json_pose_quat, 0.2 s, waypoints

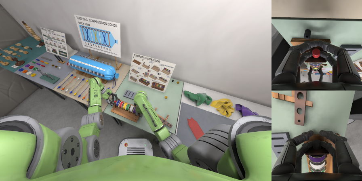R 367 -44 55, -3 -6 -100, -92 40 0, 15, tips 18 -16 146, 18 15 146, -18 17 147, -18 -17 147. L 475 204 47, -18 -43 -88, 92 -39 0, 0, tips 18 9 141, 18 -2 139, -18 -17 144, -18 15 144. Base. Head 0 57. Camera 102 1 817, 54 0 -84, 0 -100 0
{"right": {"position": [0.367, -0.044, 0.055], "rotation": [0.026, 0.549, -0.836, 0.016], "gripper": 0.015, "thumb": [0.018, -0.016, 0.146], "index": [0.018, 0.015, 0.146], "middle": [-0.018, 0.017, 0.147], "ring": [-0.018, -0.017, 0.147]}, "left": {"position": [0.475, 0.204, 0.047], "rotation": [0.131, 0.810, 0.535, -0.201], "gripper": 0.000, "thumb": [0.018, 0.009, 0.141], "index": [0.018, -0.002, 0.139], "middle": [-0.018, -0.017, 0.144], "ring": [-0.018, 0.015, 0.144]}, "base": [0.000, 0.000, 0.000], "head": [0.002, 0.999]}

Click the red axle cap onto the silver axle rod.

{"right": {"position": [0.369, -0.040, 0.056], "rotation": [0.024, 0.548, -0.836, 0.014], "index": [0.018, 0.016, 0.147], "middle": [-0.018, -0.019, 0.127], "ring": [-0.018, 0.019, 0.127]}, "left": {"position": [0.474, 0.200, 0.046], "rotation": [0.132, 0.810, 0.534, -0.202], "thumb": [0.018, 0.000, 0.136], "index": [0.018, 0.011, 0.132], "middle": [-0.018, 0.013, 0.129], "ring": [-0.018, -0.013, 0.129]}, "head": [-0.001, 0.999]}
